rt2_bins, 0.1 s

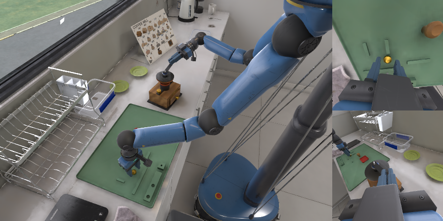R 630 -63 1073, 41 82 -41, 89 -45 0, 7. L 455 536 889, 0 0 -100, -12 -99 0, 38. Base. Camera 91 845 1737, 37 -59 -71, -84 -54 1

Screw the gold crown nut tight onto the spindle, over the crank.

0 128 128 128 128 128 128 255 128 128 125 128 128 128 152 128 128 128
